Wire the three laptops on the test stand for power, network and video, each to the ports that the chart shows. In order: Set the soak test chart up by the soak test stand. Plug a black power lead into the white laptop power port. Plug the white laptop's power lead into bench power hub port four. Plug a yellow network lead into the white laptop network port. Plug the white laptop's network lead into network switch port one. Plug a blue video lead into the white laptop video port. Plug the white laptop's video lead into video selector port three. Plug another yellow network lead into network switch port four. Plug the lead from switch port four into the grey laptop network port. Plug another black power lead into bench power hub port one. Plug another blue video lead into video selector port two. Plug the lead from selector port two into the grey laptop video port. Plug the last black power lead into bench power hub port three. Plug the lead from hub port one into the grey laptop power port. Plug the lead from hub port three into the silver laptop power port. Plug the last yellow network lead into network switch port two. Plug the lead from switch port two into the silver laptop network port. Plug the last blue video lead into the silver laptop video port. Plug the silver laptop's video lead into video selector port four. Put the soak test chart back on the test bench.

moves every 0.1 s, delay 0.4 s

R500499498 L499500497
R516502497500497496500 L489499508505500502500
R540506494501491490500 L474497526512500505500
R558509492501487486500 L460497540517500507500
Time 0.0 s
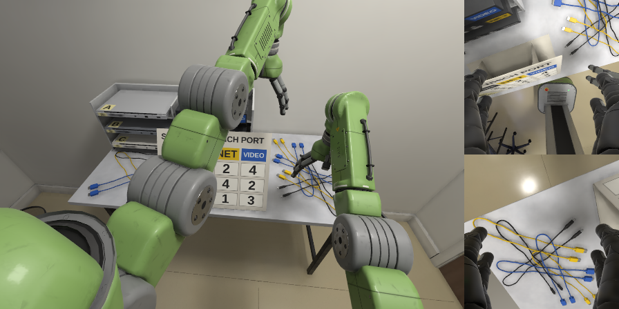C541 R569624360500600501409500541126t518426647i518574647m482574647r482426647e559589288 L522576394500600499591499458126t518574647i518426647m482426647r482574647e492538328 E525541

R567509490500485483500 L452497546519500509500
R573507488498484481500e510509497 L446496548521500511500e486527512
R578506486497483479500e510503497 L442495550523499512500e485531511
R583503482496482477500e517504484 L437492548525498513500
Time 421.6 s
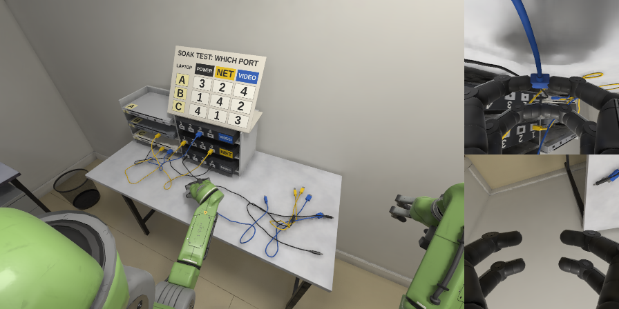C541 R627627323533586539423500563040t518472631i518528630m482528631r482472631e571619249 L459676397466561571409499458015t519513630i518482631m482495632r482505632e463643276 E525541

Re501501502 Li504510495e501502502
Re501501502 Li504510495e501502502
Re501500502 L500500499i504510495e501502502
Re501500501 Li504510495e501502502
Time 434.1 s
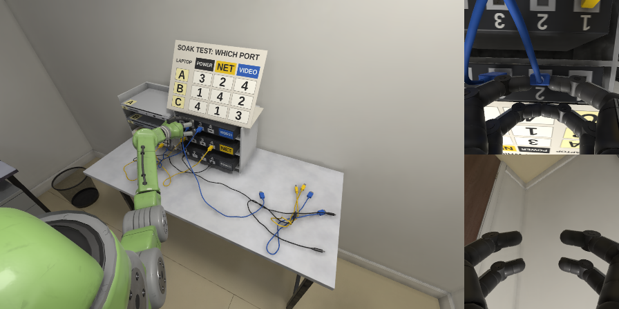C541 R646611289553579531449500586040t518472631i518528630m482528631r482472631e573618237 L451622444543525587411500545014t519513630i518483630m482495632r482505631e444622316 E525541

L503497499503500498500
L504497500504500497500
L505497502504500497500
L506496503504500498500
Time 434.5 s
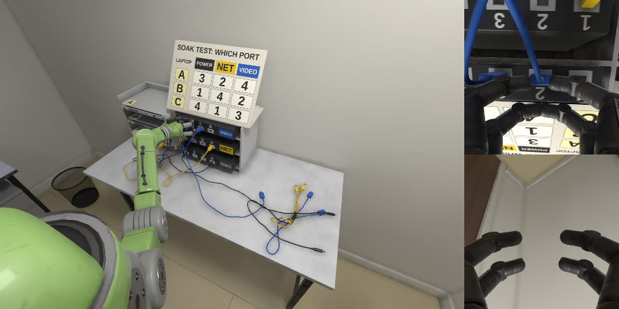C541 R646611289553579531449501586040t518472631i518528630m482528631r482472631e573618236 L451622443543525587410500544014t519513630i518483630m482495632r482505631e444622315 E525541

L506496505504499498500
L507496506
L507497507503500498500
L508498508
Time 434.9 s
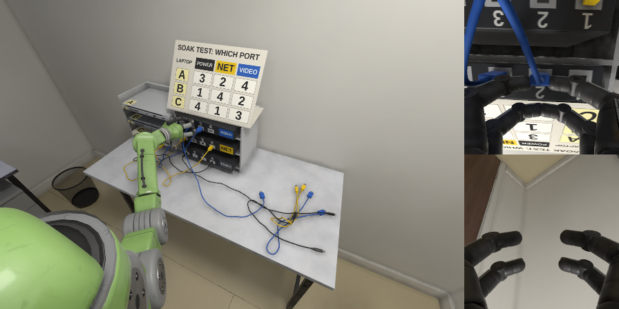C541 R646611289553578531449500586040t518472631i518528630m482528631r482472631e573618237 L451622444544519588411500545014t519513630i518483630m482495632r482505631e444623315 E525541

L508499507
L508498507
L508498507
hold
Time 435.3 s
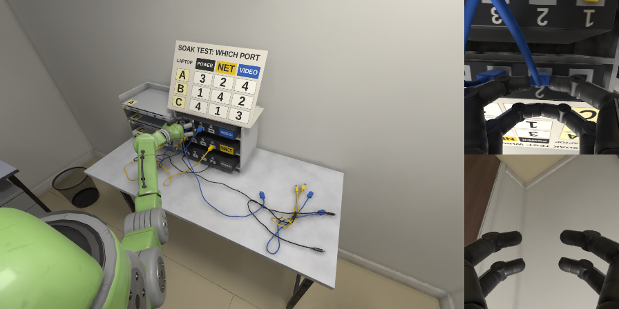C541 R646611289553578531449500586040t518472631i518528630m482528631r482472631e573618238 L451622445545516588411500545014t519513630i518483630m482495632r482505631e444624316 E525541

hold
L506498503500499500500
L505498501
L505499500500499500500
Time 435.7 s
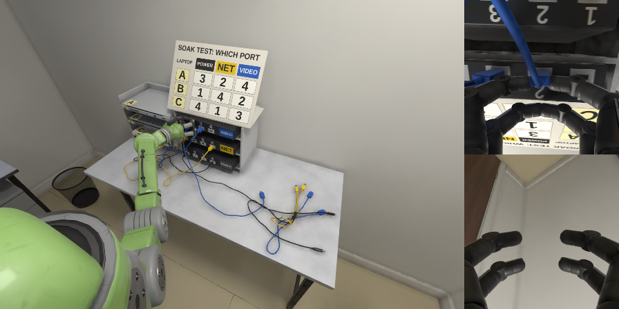C541 R646611289553578531449500586040t518472631i518528630m482528631r482472631e573618237 L452622445545516588411500546014t519513630i518483630m482495632r482505631e444623317 E525541

hold
hold
L504499499t499486491i500523487m500524482r500477483
L504498497t500495497i500509496m500509495r500491495
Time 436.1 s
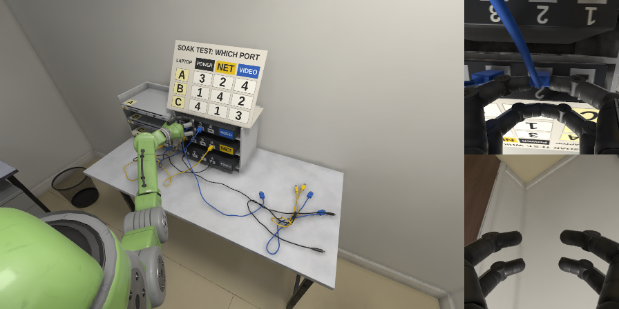C541 R646611289553579531449501586040t518472631i518528630m482528631r482472631e573618237 L451622445545517588411500545014t519513630i518483630m482495632r482505631e444623316 E525541

L503498497t500501500i500501500m500501500r500499500
Lt500501500i500498500m500499500r500501500
Lt500501500i500497500m500499499r500501499
Lt500501499i500496500m500499499r500501499
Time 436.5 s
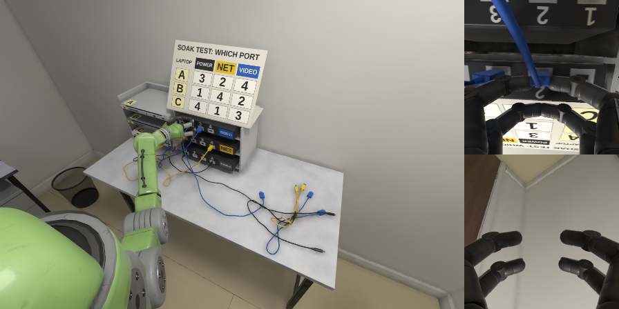C541 R646611289553579531449501586040t518472631i518528630m482528631r482472631e573618237 L451622444544517588411500545014t519513630i518483630m482495632r482505632e444623315 E525541

Lt500504500i500493500m500495499r500505499
Lt500504500i500492500m500491499r500510499
L501498495t499502500i500491501m500491499
L499497491t499499500i500491501
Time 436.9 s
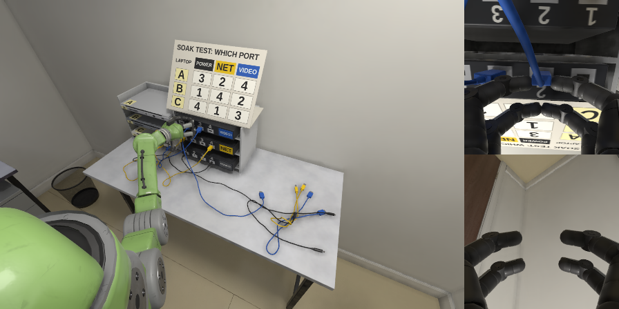C541 R646611289553579531449501586040t518472631i518528630m482528631r482472631e573618236 L451621444544517588411500545017t519516631i518483630m482493633r482507632e444624314 E525541

L496496486499499501500t500497500i500492502r500502500
L495495483497500502500
L493492482492500504500i500501501
L492490483487500506500i500505500
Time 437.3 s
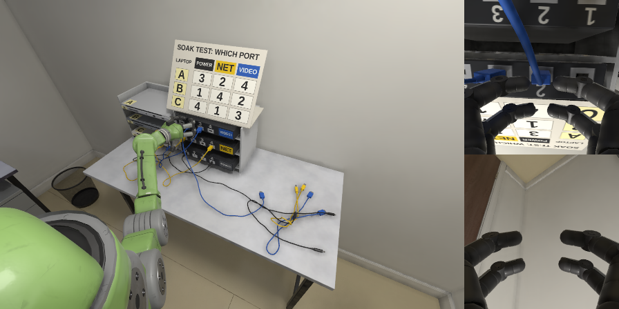C541 R646611288553579531449501586040t518472631i518528630m482528631r482472631e573618236 L451621443544517588411500545024t519520630i518480629m482486631r482515631e444624314 E525541

L491488484483500509500i500507499
L491488484480500510500i500507499
L491488483479500510500i500506500
L492490484480500510500
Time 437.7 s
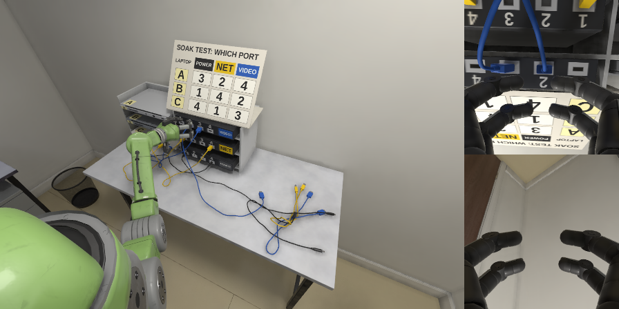C541 R646611289553579531449500586040t518472631i518528630m482528631r482472631e572618236 L448619436543526587410500544027t519517630i518474631m482483631r482517631e443625311 E525541

L494491487484501509500
L496493490489501506500
L498496494494500503500i500501500
hold
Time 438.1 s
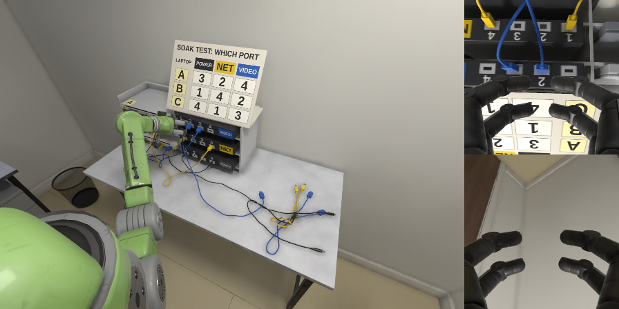C541 R646611289553579531449500586040t518472631i518528630m482528631r482472631e572618236 L445616431538550578410500544020t519517630i518481630m482483631r482517631e442617314 E525541

hold
hold
hold
hold
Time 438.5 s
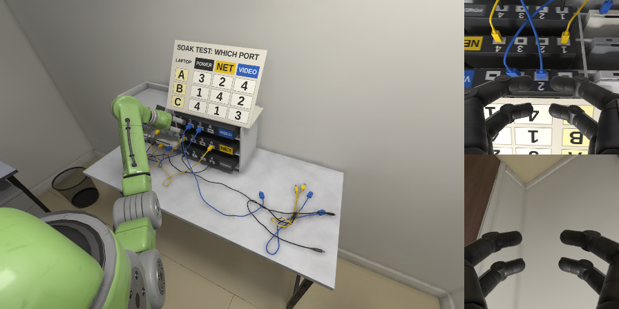C541 R646611289553579531449500586040t518472631i518528630m482528631r482472631e572618236 L443615427533566568410499544017t519517630i518483631m482483631r482517631e441610318 E525541

L501499499
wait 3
L504501499t499506500i500494500m500495499r500505500
L510503499
L517507499t500504500
L523510499501499499500m500498500
L525511499502499499500
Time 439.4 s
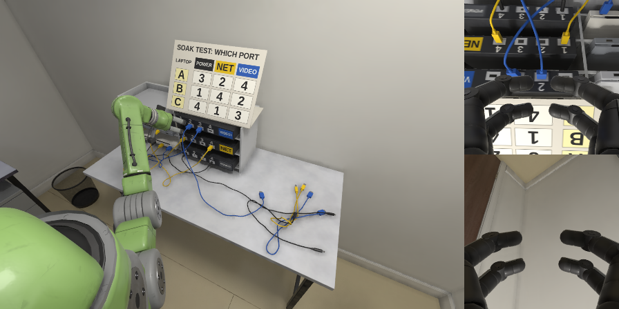C541 R646611289553579531449500586040t518472631i518528630m482528631r482472631e572618236 L443615427533566567410499544017t519517630i518483631m482483631r482517631e441610318 E525541

L525510499502499500500
L519507499
L512504499501499499500
L505502499
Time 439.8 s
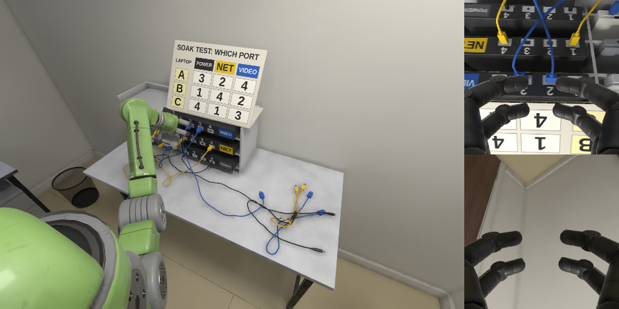C541 R646611289553579531449501586040t518472631i518528630m482528631r482472631e572618236 L449618427533566568410500544028t519522630i518478631m482478630r482522631e445613317 E525541

hold
hold
hold
hold
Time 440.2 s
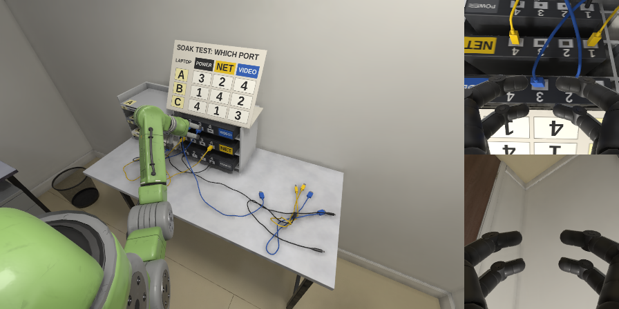C541 R646611289553579531449500586040t518472631i518528630m482528631r482472631e572618236 L457621427532564570410499543029t519522630i518477631m482478630r482522631e449617315 E525541

hold
L502500502501500500500
L504502506503500499500
L506505512505500498500
L507508515506500497500
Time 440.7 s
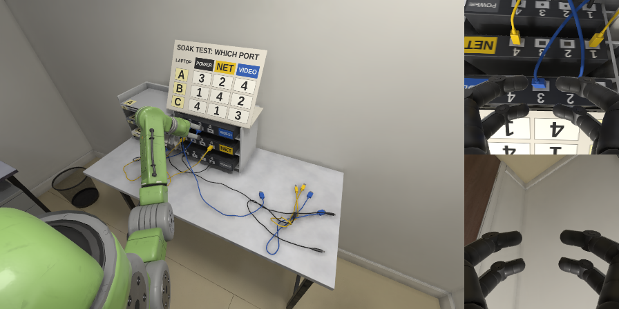C541 R646611289553579531449500586040t518472631i518528630m482528631r482472631e572618236 L458622427532564570409500542029t519522630i518477631m482478630r482522631e449617315 E525541

L507506513505500498500
L506504509504500498500
L503502504
L501500500
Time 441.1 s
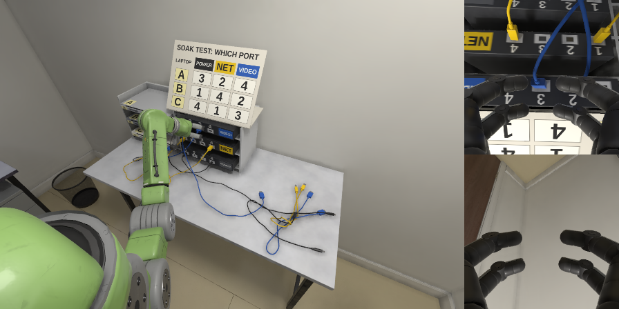C541 R646611289553579531449500586040t518472631i518528630m482528631r482472631e572618236 L459623431533561572410499543029t519522630i518477631m482478630r482522631e449618315 E525541

hold
hold
hold
hold
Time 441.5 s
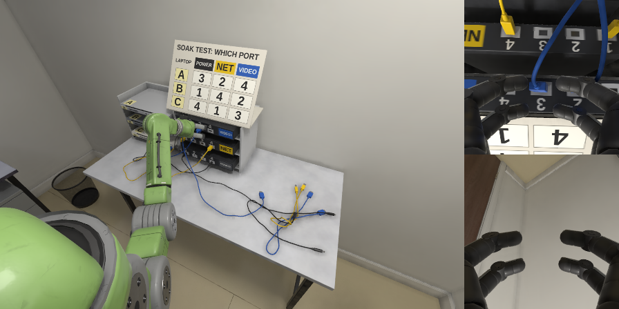C541 R646611288553579531449500586040t518472631i518528630m482528631r482472631e572618236 L461625435535556575410500543029t519522630i518477631m482478630r482522631e450619316 E525541

hold
hold
L500498499t500496500i500503500m500502500r500497500
L500498500t500494500i500505500m500505500r500495500
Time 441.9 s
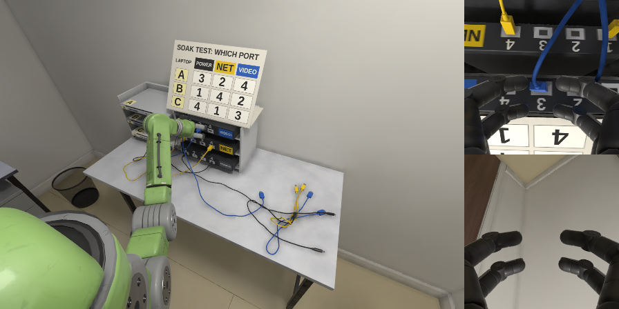C541 R646611289553579531449500586040t518472631i518528630m482528631r482472631e572618236 L461625435535556575410500543029t519522630i518477631m482478630r482522631e450619316 E525541

Li500505500r500495500
Lt500497500i500505500m500505500r500495500
Lt500498500i500505500m500505500r500495500
Lt500498500i500505500m500505500r500494500
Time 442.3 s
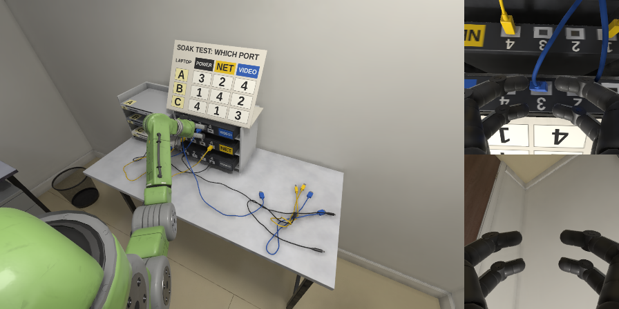C541 R646611289553579531449500586040t518472631i518528630m482528631r482472631e572618236 L461625435535556575409500543027t519521630i518478631m482478630r482521631e450619316 E525541

Lt500497500i500505500m500505500r500494500
Lt500497500i500501499m500505500r500494499
Lt500496500m500505500r500494499
Lt500496500i500499500m500505500r500495500
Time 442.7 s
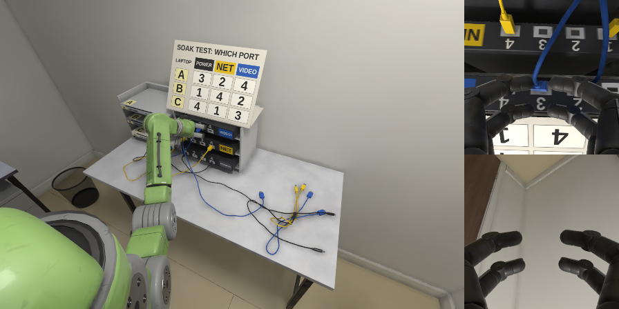C541 R646611289553579531449500586040t518472631i518528630m482528631r482472631e572618236 L461625435535556575410500543015t519515631i518485631m482485630r482514631e450618316 E525541

Lt500496500m500505500r500495500
Lt500496500m500505500r500498500
Lt500496500
Lt500500499i500501500m500502499r500498499
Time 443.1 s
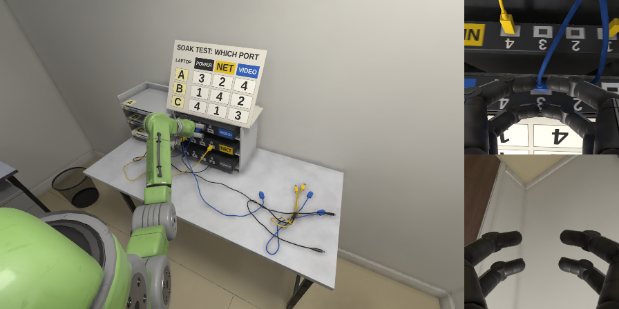C541 R646611289553579531449500586040t518472631i518528630m482528631r482472631e572618236 L461625435535556575410500543009t519512631i518487630m482490630r482508630e450618316 E525541

L501498500t500496497i500509496m500509494r500489494
L502498502t500491493i500518489m500517487r500481487
L502497504t500492495i500514492m500515490r500484490
L503497506501500500500t500491494i500515491m500517488r500483488
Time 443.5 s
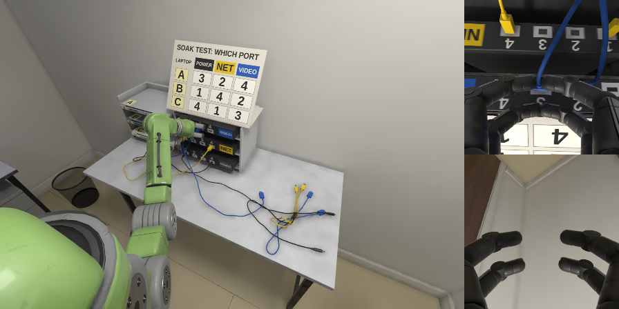C541 R646611289553579531449500586040t518472631i518528630m482528631r482472631e572618236 L461625435535556575410500543004t519507631i518486631m482493632r482506632e450618316 E525541

L504499507t500489493i500518489m500520486r500480486
L504500507t499488492i500520487m500522484r500478483
L505499506t499486490i500523485m500524481r500476480
L505499506t500484488i500525483m500526478r500474477
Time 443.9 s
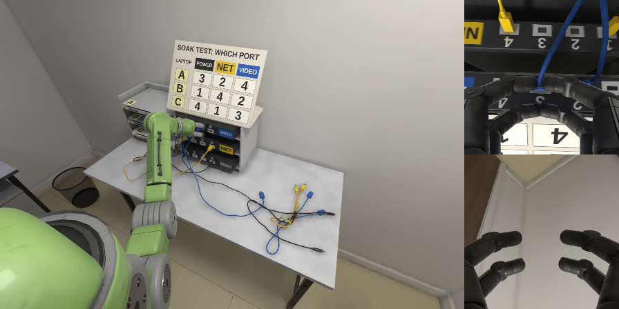C541 R646611289553579531449500586040t518472631i518528630m482528631r482472631e573618237 L462624437535556575410500543002t519506629i518488630m482494631r482505631e450618318 E525541

L506497506i500525482m500527477r500473476
L506494505i500524484
L504494505t500486491i500523485r500474478
L503493505i500523486
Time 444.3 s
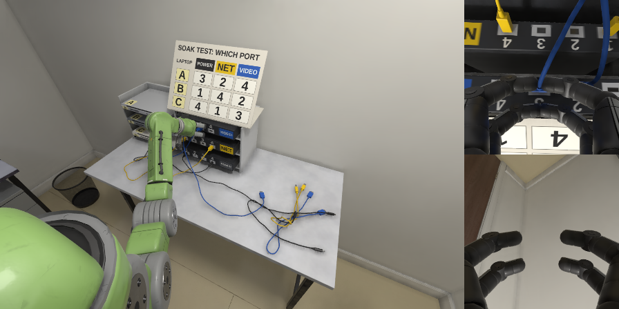C541 R646611289553579531449500586040t518472631i518528630m482528631r482472631e573618237 L462625438535556575410499543001t518506629i518489629m482493631r482505631e451617319 E525541

L501494503
L501494501
L501495501
L501495501
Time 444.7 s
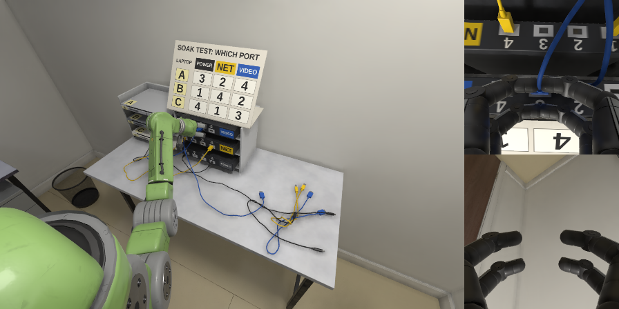C541 R646611289553579531449500586040t518472631i518528630m482528631r482472631e573618237 L463626438535556575410500543000t519505627i518490627m482494630r482504630e451617319 E525541

hold
hold
L501495500t499488492i500521487m500523481r500477480
Lt500499498i500509495m500510491r500491491
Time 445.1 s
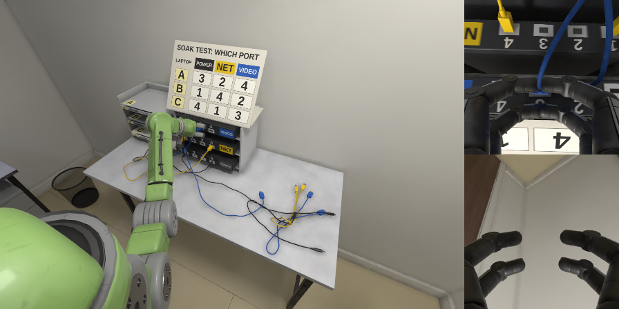C541 R646611289553579531449500586040t518472631i518528630m482528631r482472631e573618237 L463625437535556575410500543000t519505627i518490627m482494630r482504630e451617318 E525541

Lt500511504i500495502m500492499r500509499
L501496499t500515505i500489504m500485501r500516501
L500496500t500516505i500487504
Lt500513503i500489503
Lt500505500i500492502
L500500499t500500499i500495502m500499500
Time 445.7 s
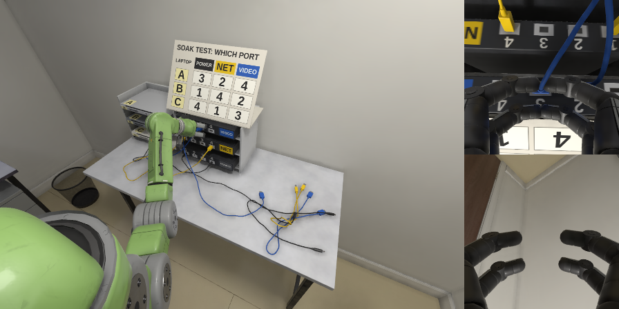C541 R646611289553579531449500586040t518472631i518528630m482528631r482472631e572618236 L463625437535556575410500543001t519508627i518491627m482493628r482506629e451618318 E525541

L498499495i500501500
L495498491t499499500i500503500
L491495483499501501500i500503499
L489490476498500501500t500499500
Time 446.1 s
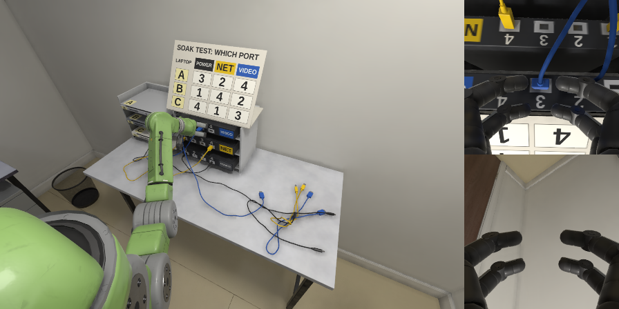C541 R646611289553579531449500586040t518472631i518528630m482528631r482472631e572618237 L463624437535555576409499542028t519522631i518478631m482480630r482520631e451618318 E525541

L487484470495500502500
L487480467492500504500
L488481471492501504500
L491486479493501503500
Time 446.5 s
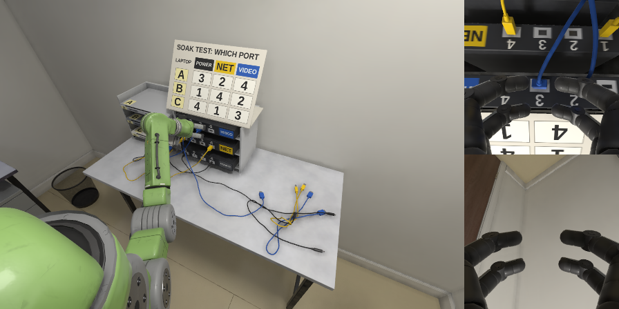C541 R646611288553579531449501586040t518472631i518528630m482528631r482472631e572618236 L460623432535556575410499543026t518521631i518479631m482480630r482520631e450619315 E525541

L495492488
hold
hold
hold
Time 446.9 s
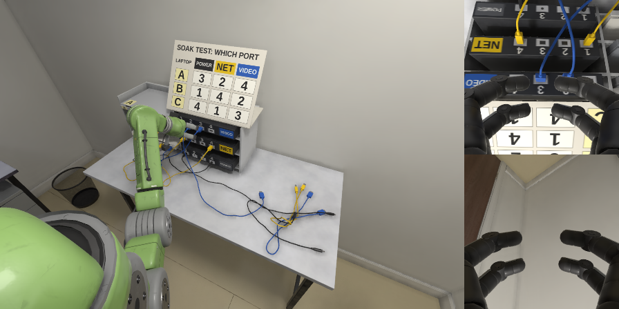C541 R646611289553579531449500586040t518472631i518528630m482528631r482472631e572618236 L455617421532563570409499543025t518521631i518479630m482480630r482520631e448618312 E525541

B500504500
B500515500
B500529500
B500540499
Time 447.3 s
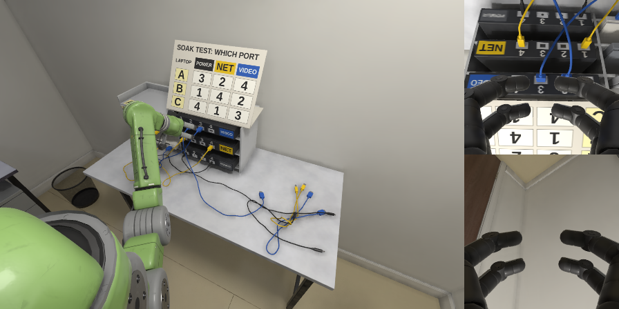C541 R646611289553579531449500586040t518472631i518528630m482528631r482472631e572618236 L454615418531566568410499543025t518521631i518479630m482480630r482520631e448616311 E525541

B500544499
B500541500
B500531500
B501515500
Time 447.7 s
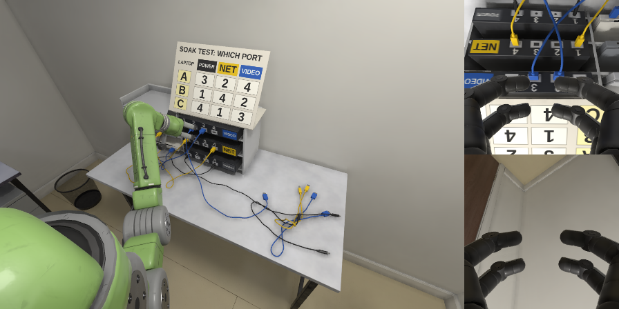C541 R645612289553579532449500586040t518472631i518528630m482528631r482472631e569618238 L453614419531566568410498543025t518521631i518479630m482480630r482520631e445616313 E525541

B506505500
B517506500
B528511499
B532513500
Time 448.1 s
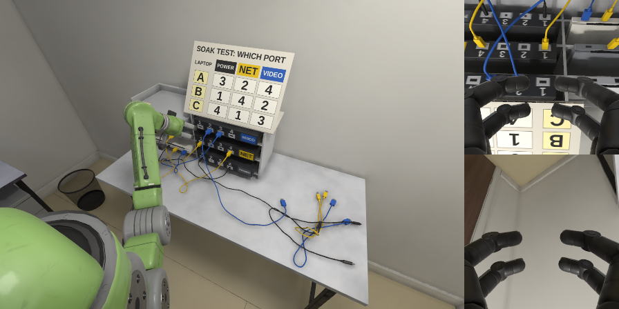C542 R647610288554578531449501586040t518472631i518528630m482528631r482472631e577618234 L455616418532567567410500543025t518521631i518479630m482480630r482520631e452616310 E525541

B527512501
B514508500
hold
hold
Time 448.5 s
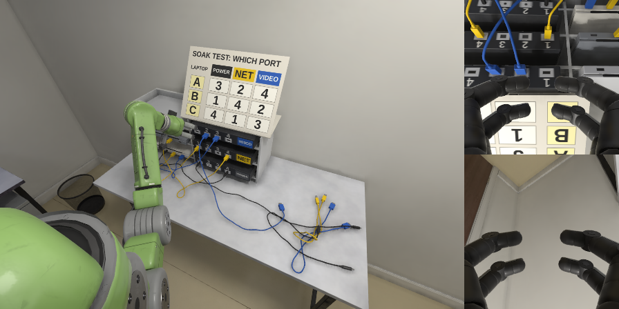C541 R646611290553579532449499586040t518472631i518528630m482528631r482472631e571618238 L454614420531566568410498543025t518521631i518479630m482480630r482520631e446616313 E525541

hold
hold
hold
hold
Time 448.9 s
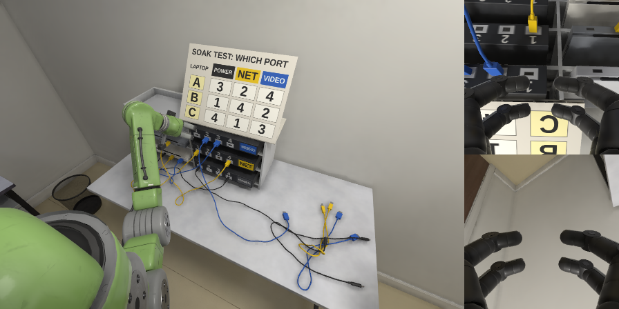C542 R646611287554579531449501586040t518472631i518528630m482528631r482472631e573617231 L454617416532567567410500543025t518521631i518479630m482480630r482520631e448616307 E525541

hold
hold
hold
L509497494501499500500t500501500i500499500m500499500r500502500
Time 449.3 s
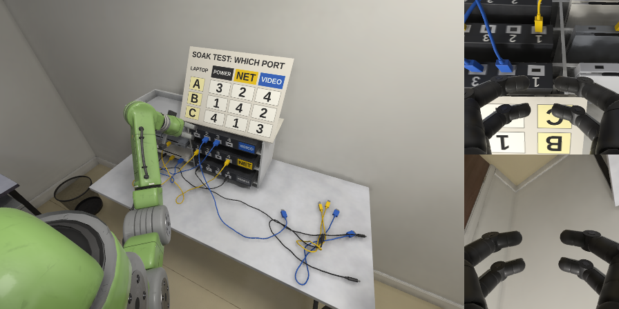C541 R646611289553579531449500586040t518472631i518528630m482528631r482472631e572618237 L454615419531567568410499543025t518521631i518479630m482480630r482520631e447616312 E525541

L520499493501497500500
L533500490501494500500
L544499486501492499500
L553498482502491499500
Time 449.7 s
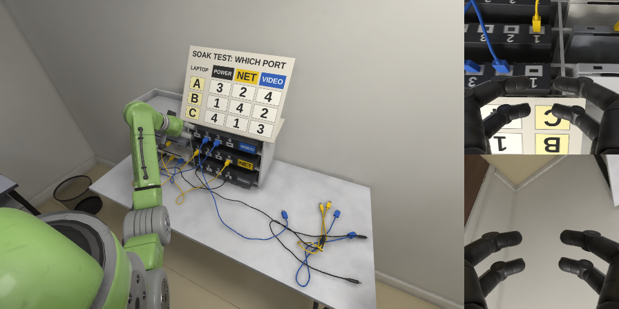C541 R646611288553578531449500586040t518472631i518528630m482528631r482472631e572618237 L454615418531566568410499543025t518521631i518479630m482480630r482520631e448616312 E525541

R500499498 L557497480502491499500
L558497479502491499500
L556499479501491500500
L552506478500491500500
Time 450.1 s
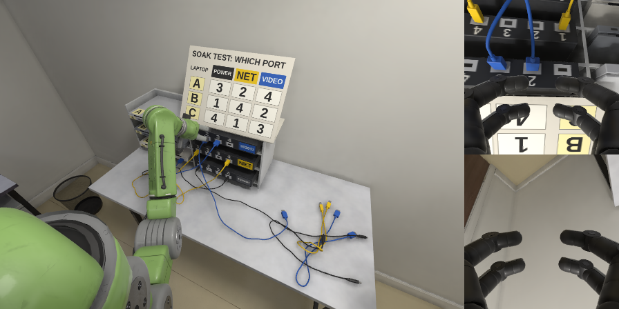C541 R646611289553579531449501586040t518472631i518528630m482528631r482472631e572618236 L469615413525565572406499534027t518522631i518478630m482479631r482522631e455620306 E525541

L549514477499492500500
L544525474497493500500
L540531472495494500500
L538534471494495500500
